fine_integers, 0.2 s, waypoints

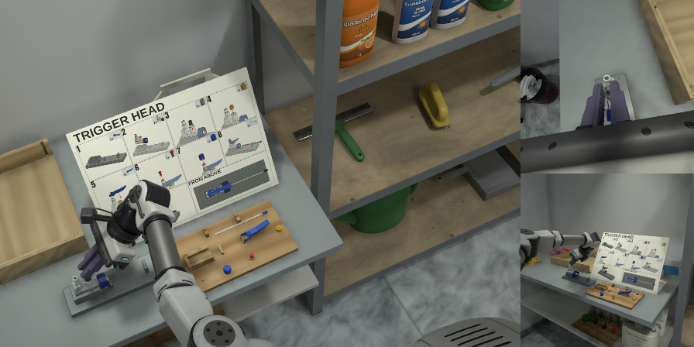R 687 582 109, -23 71 -67, 95 31 0, 10. Base. Camera -91 262 1422, 59 -4 -80, -12 -99 -4
68742,58197,10860,-14025,-19346,-6308,962,0,0,0

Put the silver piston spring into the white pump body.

68781,58417,10360,-14029,-19341,-6314,678,0,0,0
